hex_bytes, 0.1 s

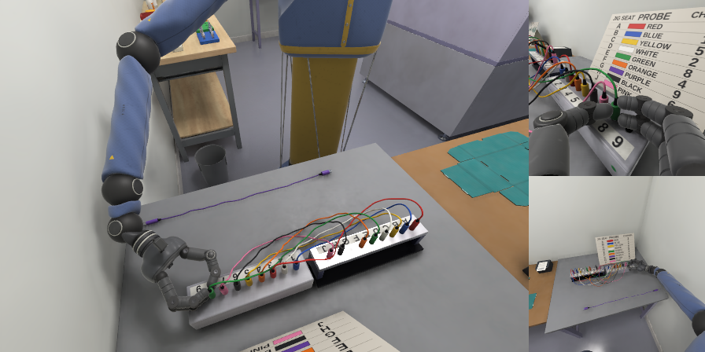R -155 568 171, 82 27 -51, -52 -4 -85, 6, tips 0 -17 160, 15 9 160, -15 13 161. Base. Camera 652, -4 73 68, 100 5 0

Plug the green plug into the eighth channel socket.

800800800800800800FFF800800800800800800800800800800800800
